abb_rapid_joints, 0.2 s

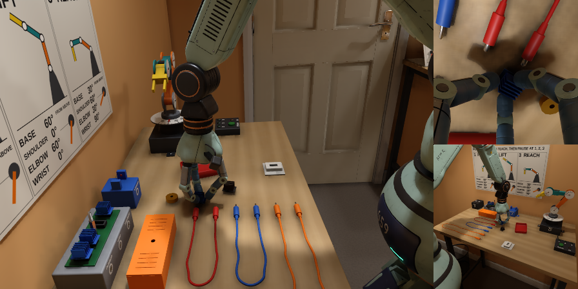R joints 14 30 113 10 27 -15, 430 -100 24, 4 4 -100, 99 -13 4, 18, tips 0 -16 145, 16 9 145, -15 8 146. Torso joints 265. Base. Camera 371 509 433, 3 -90 -43, -100 0 -6
MoveAbsJ [13.8,30.1,112.9,10.4,27.4,-15.4], vmax, fine, tool0;
g_MoveTo 18.2;
Set_thumb [0.0,-15.9,145.3];
Set_index [16.1,9.0,145.4];
Set_middle [-15.2,7.8,145.8];
Set_torso [264.8];
Set_base [0.0,0.0,0.0];

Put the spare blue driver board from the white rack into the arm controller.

g_MoveTo 41.0;
Set_thumb [0.0,-28.4,146.3];
Set_index [25.6,15.0,146.5];
Set_middle [-25.8,14.5,146.0];
Set_base [0.0,-0.2,0.0];
